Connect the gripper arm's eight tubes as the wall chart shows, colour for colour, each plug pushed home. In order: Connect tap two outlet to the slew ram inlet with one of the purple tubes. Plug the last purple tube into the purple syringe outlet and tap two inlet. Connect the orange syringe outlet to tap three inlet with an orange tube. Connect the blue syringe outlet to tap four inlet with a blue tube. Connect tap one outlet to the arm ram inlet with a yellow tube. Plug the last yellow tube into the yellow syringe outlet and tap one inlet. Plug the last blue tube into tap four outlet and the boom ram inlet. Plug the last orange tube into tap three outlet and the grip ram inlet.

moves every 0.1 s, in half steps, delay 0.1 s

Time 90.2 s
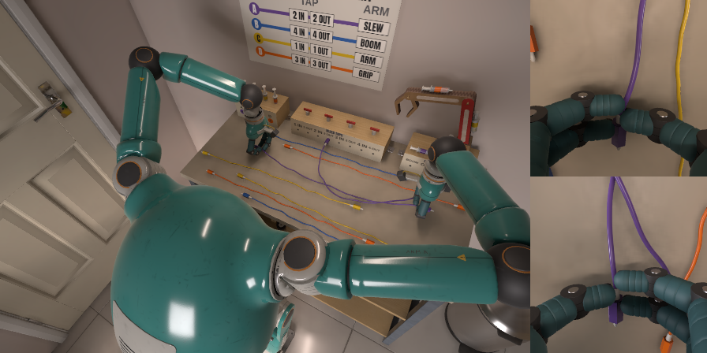C553 R584693364502600500533500594001t500489629i512505630m488508632e582621290 L473695431501600500436501423000t500510628i512496630m488490631e404608437

R405494583499452497500e499482598 L466490550502554501500t500488493i500509494m500513493
R405496583499452497500e493484605 L464494549502554501500e461508498
R405496583498452499500e485490608 L464494549502554501500t500487492i500510494m500514492e463504497
R405494583498452499500e478494610 L466494550502554501500i500510493
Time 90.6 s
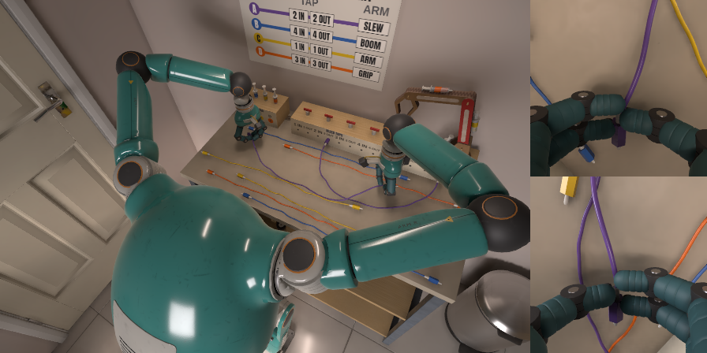C553 R564691382504600499496501600001t500489630i512505630m488508632e582618311 L465692442501600501411501454000t500509628i512496630m488491631e394610437

R405496583498452499500e467492611 L464496548502554501500t500486491i500511493m500515491
R405496583499452497500 L466494550502554501500i500511492
R405494583497450497500 L464494549502554501500t500485490i500512492m500516491
R405494582496452499500 L466496550502554501500
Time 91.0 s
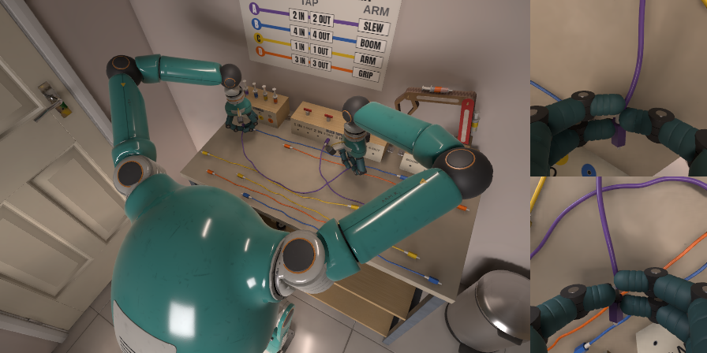C553 R543690399506600499461503592001t500489630i512505630m488508632e575616336 L457691452501600502400501492000t500509628i512496630m488491631e386612437

R405498583496452499500e433504601 L466502550502554501500t500485489m500517490
R409502585496450499500e424506596 L467508553502554501500t500484489i500513491
R424514577499450497500 L474518550504548501500t500484488
R451530564499456497500 L482528545502538501500
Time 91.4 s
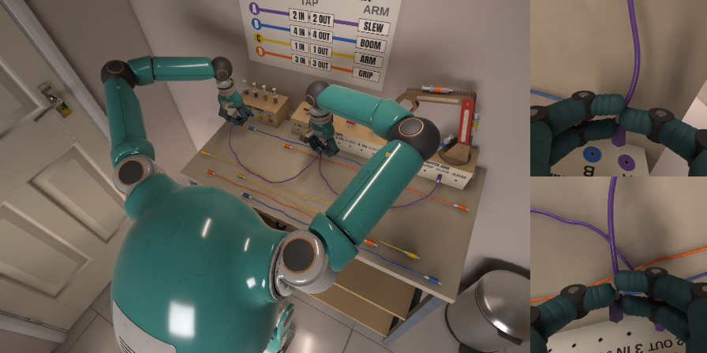C553 R523689417508600498430507571001t500489630i512505631m488508632e560617358 L450691464502600502405501532000t500509629i512497630m488491631e381615436

R475532547498468499500 L490526532502528501500t500483488
R489524528500480500500 L496518520502516501500
R498514514500488500500 L499510510502508501500
hold
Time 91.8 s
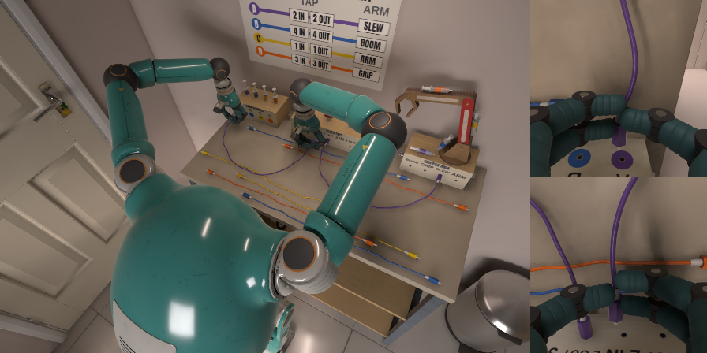C553 R515695428509600498415509551001t500489630i512505631m488508632e551623368 L447696471502600503414500551000t500509629i512497630m488491631e381619438

R499500502
hold
R500500500
hold
R505504506503498499500 L502502507500502500500
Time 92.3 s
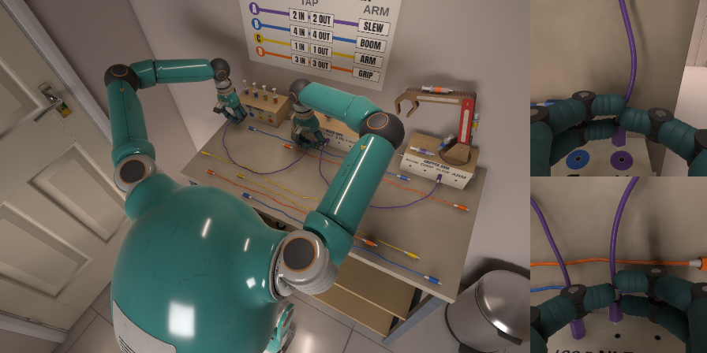C553 R515696429509600498414509549001t500489630i512505631m488508632e551624368 L447697471502600503415500553000t500509629i512497630m488491631e381619438

R509506511506494495500 L505508516501502498500
R510508516506494495500 L506510521501502498500
R510508516506494495500 L505508518501502498500
R509506511 L504506514
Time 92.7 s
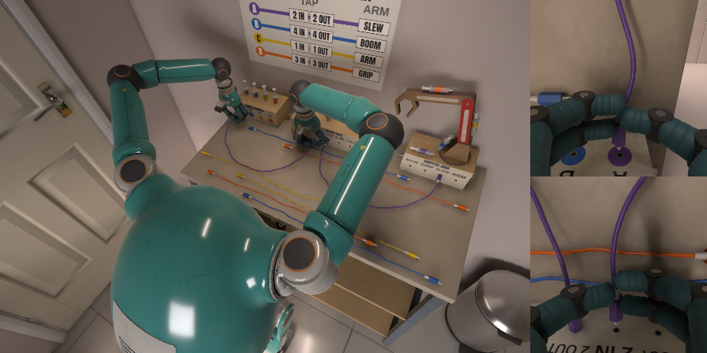C553 R517697431512599502412509547001t500489630i512505631m488508632e551625369 L448698475503600504416500554000t500509629i512497630m488491631e382620438

R508502509503498499500 L505502510
R504500508 L506500508
R504500508 L504500508
R504500508 L504500508
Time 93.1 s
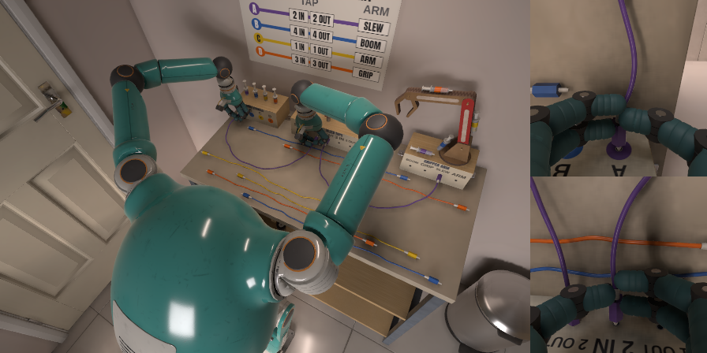C553 R518698433513599504411510546001t500489630i512505631m488508632e550625369 L449699477503600504416501554000t500509629i512497630m488491632e384621439

R505500510 L507500511
R505500510t500505497i500497498m500495497 L507500511
Ri500496498
Rm500494497
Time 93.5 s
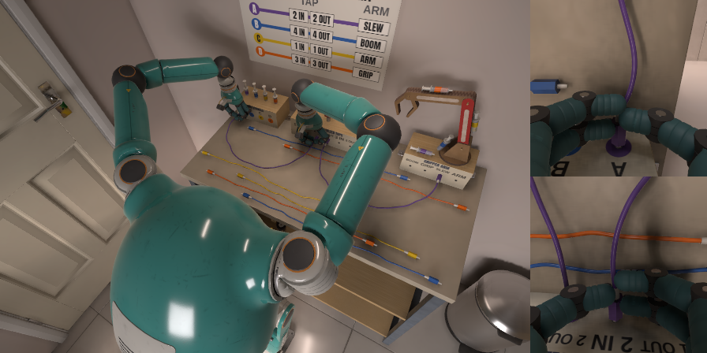C553 R519698434512599503411510546001t500489630i512505631m488508632e550626370 L449699478503600504416501554000t500509629i512497630m488491632e385621440

Rt500506497
Rt500507496i500495497m500494496
R506502506m500493496 L506500508
R509502511t500508496 L507500511e508496500
R512500514t500508495i500494496m500492495 L510500516e513492500
R514500517e495496503 L511500518e512498502
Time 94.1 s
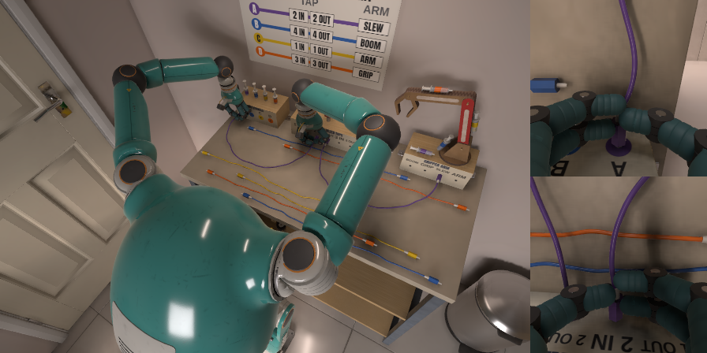C553 R519698435512599503411510545000t500489630i512505630m488508632e550626370 L449699478503600503416501554000t500509629i512497630m488491632e386621440

L511498518503500499500
Rt500509494i500493496m500491494
R505500506 L506500508
R501500503t500510494m500490494 L503500503
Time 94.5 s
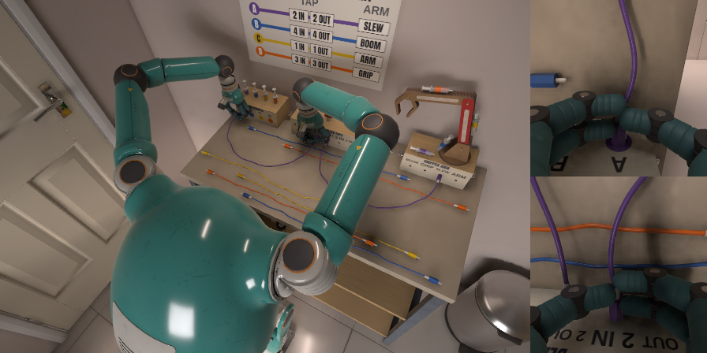C553 R520698436512599503411510545000t500489629i512504630m488508632e549626370 L450699479503600504416500554000t500509629i512497630m488491632e387621440

R502500501 L501500503
Rt500511493i500492495m500489494
hold
Rt500512492i500491494m500488493
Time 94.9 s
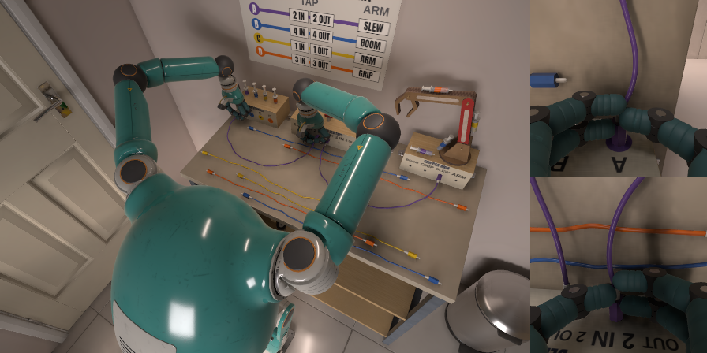C553 R520698436512599504411510546000t500490629i512504630m488508632e549626370 L450699479503600504416500554000t500509629i512497630m488491632e386620440

hold
hold
Rt500513491i500490493m500487492 L501500503
hold
Rt500514490i500489493m500486491
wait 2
Rt500515490i500488493m500485491 Lm500517489
R500500500t500511492i500493494m500489493 Lt500490492i500506495m500511493
Rt500504497i500501498m500497497 Lt500502499i500494499m500499497
Rt500499500i500507500m500502499 Lt500510501i500485501m500491499
Rt500498500i500507500m500503499 Lt500512501i500484501m500490499
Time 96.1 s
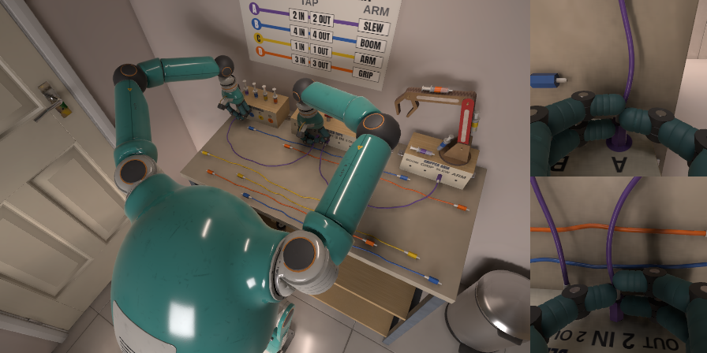C553 R520698436513599504411510546000t500490629i512505630m488508632e549626370 L450699479503600504416500554000t500510629i512496630m488490631e386620440

Rt500498500i500506500 Lt500512502i500487501m500490501
Rt500498500i500503500 Lt500506500i500494500m500495500
Ri500501500 Lt500501500i500499500m500499500
Ri500499500
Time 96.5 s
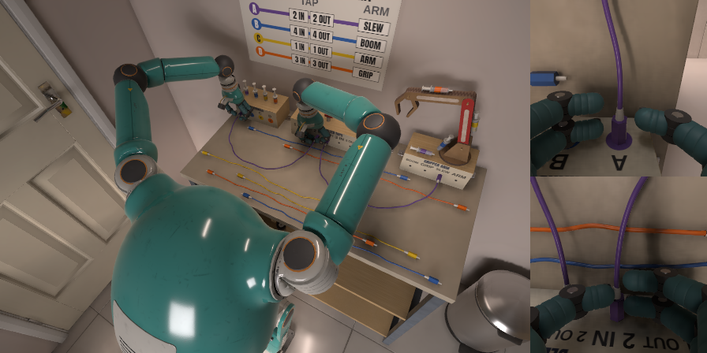C553 R520698436513599504412510546006t500488629i512512630m488511631e549625370 L450699479503600504416500554025t500522630i512480631m488480631e386620440

R500498500 L501498498
R498496499 L499496497t500499500
R499492497t500501500 L499492497
R497488495 L497488497
R494478492 L494478492
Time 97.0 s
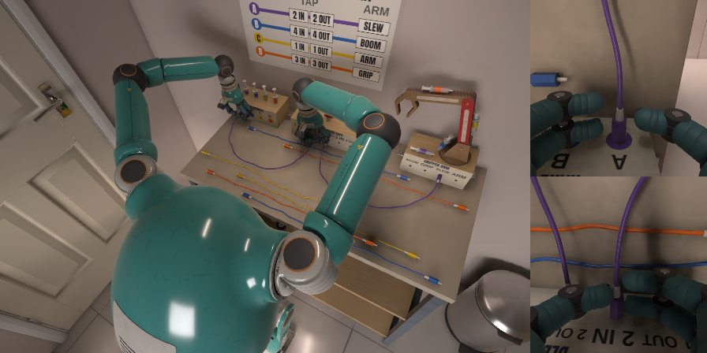C553 R520697435513599504412510546007t500487629i512511630m488511631e550625370 L450698479503600504416500554023t500521630i512481631m488481630e386620440

R493470483499502502500 L492470485
R494470458501512503500 L494472471500492500500
R502476432503524503500 L497480457498484499500
R530482417503536503500e557470438 L505484445498474499500
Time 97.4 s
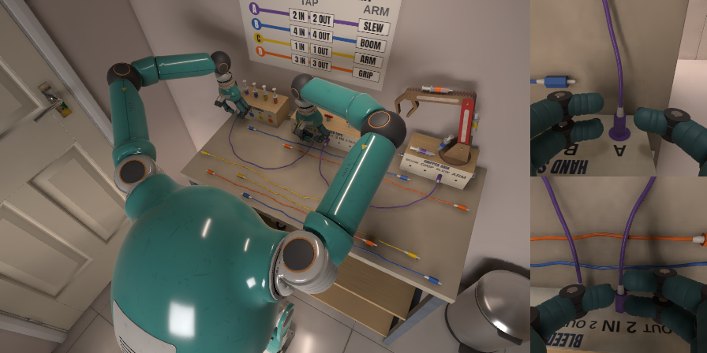C553 R518692431512599504413509549006t500488629i512511630m488511631e552621367 L449693475503600505415500552023t500520630i512481631m488481630e383618438

R560486416503542503500e566474422 L515486440498466499500
R585494424505542504500e569484413 L525488447499460497500
R599498432505540506500e564494409 L534494458499458497500
R603500438503540505500e556498408 L540498466498456499500
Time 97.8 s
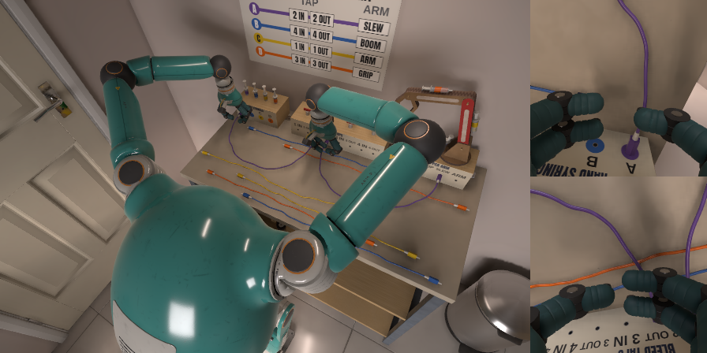C553 R530688413511599505430504572006t500488629i512511630m488511631e566616350 L452690464504600505405502530023t500520630i512481631m488481630e381615436

R603500438503540503500 L542500471498456499500
R603500440503538503500 L544498474499456497500e537484503
R604502436503540503500 L544500474499456497500
R602500435503540503500 L544500474499456497500
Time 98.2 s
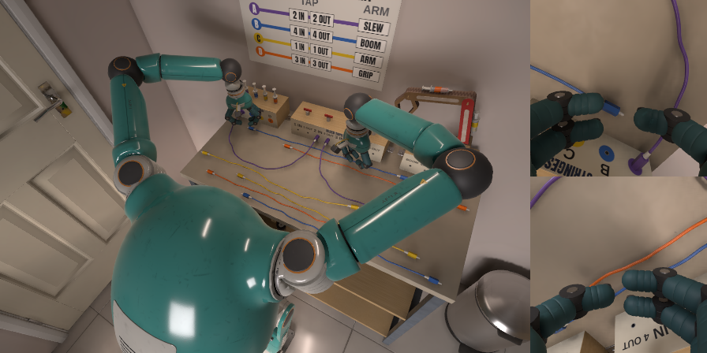C553 R552688400509599505454500589006t500488629i512511630m488511631e577617330 L461689457503600505400503498023t500520630i512481631m488481630e388613437

R601500437503538503500 L544500474499458497500
R603500440503538503500e512506420 L542498473499456497500
R603500440503540503500e506502427 L541500475499456497500
R603498438503540503500 L541500475499456497500
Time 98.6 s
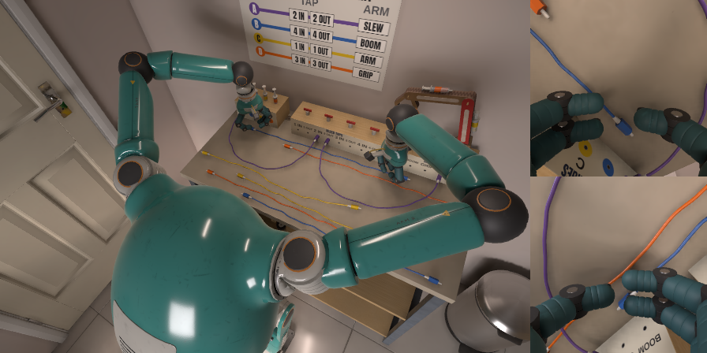C553 R574689387507600505482496598006t500488629i512511630m488511631e582619310 L470689451503600505406505466023t500520630i512481631m488481630e397611438

R602500435501540504500 L544502474499456497500
R602500435501538504500 L546502474499456496500e544488495
R603502438503538503500 L545502476499458496500
R603502440503542503500 L544506478499458497500
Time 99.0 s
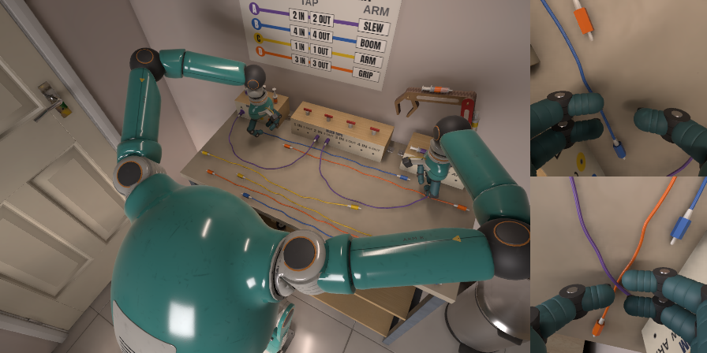C553 R596688373505600505512494599006t500488629i512511630m488511631e582621297 L480689446503600505422506438023t500520630i512481631m488481630e406609438

R599506445503542503500 L545512483499458497500
R583516461501542503500 L540518492501464498500
R565522480501538503500 L534520498501472498500
R542520494501528503500 L523516501499480497500
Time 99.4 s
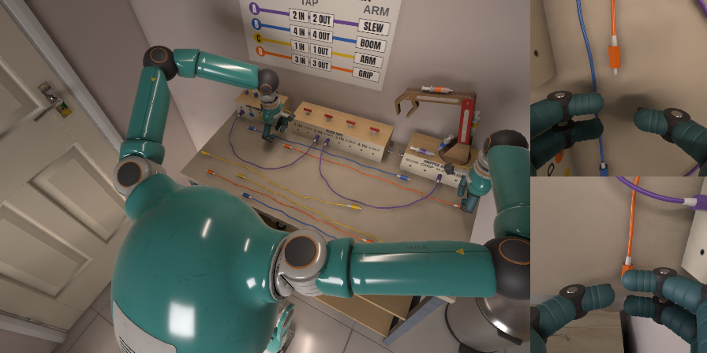C553 R617690362504600506542493590006t500488629i512511630m488511631e582623292 L489692442503600506444507417023t500520630i512481631m488481630e417608437

R524514497502518501500 L515510500499488497500
R509508499
hold
R500500500498500499500 L500500500
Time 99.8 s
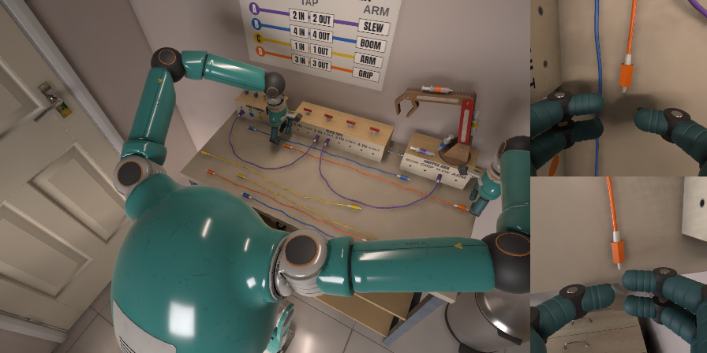C553 R623693361503600507556493583006t500488629i512511630m488511631e583624294 L493694442504600506453507412023t500520630i512481631m488481630e420610436

hold
hold
R491512510508500496500t500495500i500505500m500504500
R481522519513500493500t500491500i500508500m500508500 L503504499
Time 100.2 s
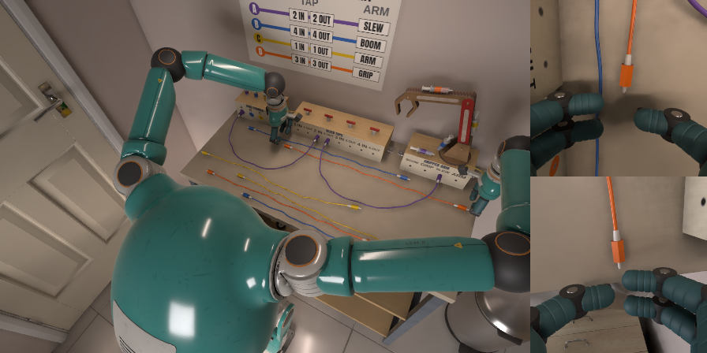C553 R623693361504600506556493583006t500488629i512511630m488511631e583624294 L493694442504600506453507412023t500520630i512481631m488481630e420610436

R479526521513500492500t500492500 L521524488500498500500e533504494
R478526523513500492500e498496487 L539542476e553514491
R480532517 L538544478
R483532514504498499500 L526540485
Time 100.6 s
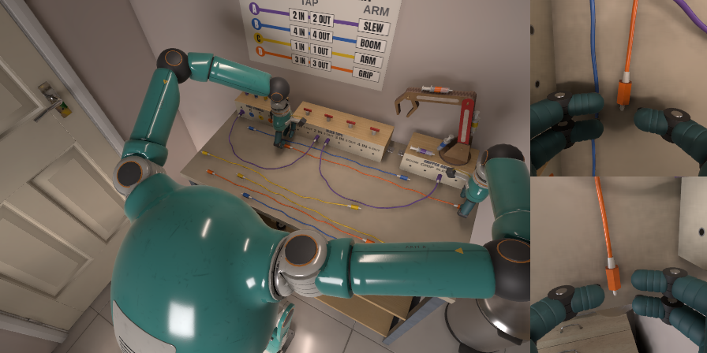C553 R619699366509598515555483582021t500480629i512518630m488518631e582624291 L497699439504600506454507412023t500520630i512481631m488481630e426611436

R487528507i500501500 L513530493
R495518503500500500500 L504518499502500501500
hold
L500502500
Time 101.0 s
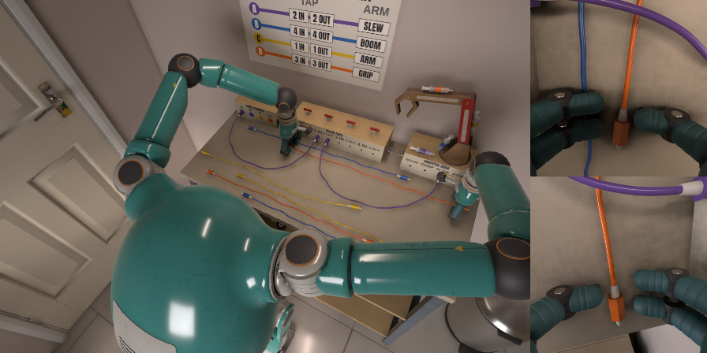C553 R617704368510598517555481582023t500479629i512519630m488519631e583625292 L501705438503600506454507412023t500520630i512481631m488481630e431615435

Rt500500501
hold
Rt500504501i500496500m500496500 Lt500496500i500504500m500504500
Rt500505501i500495500m500495500 Li500505500m500505500
Rt500504500m500495500 Lt500496500i500505500m500505500
Rt500503500i500495500m500495500 Lt500497500i500505500m500505500
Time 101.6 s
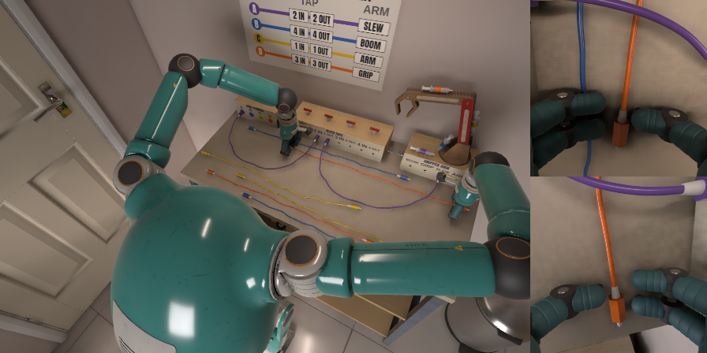C553 R617704368510598516555481582017t500483629i512517630m488517631e583625292 L501706438503600506454507412018t500518629i512483631m488483631e431615435

Rt500503500i500495500m500495500 Lt500497500i500505500m500505500
Ri500495500m500495500 Lt500497500i500505500m500505500
Rt500503500i500495500m500495500 Lt500497500i500505500m500505500
Rt500499500i500495500m500499500 Lt500502500i500505500m500499500
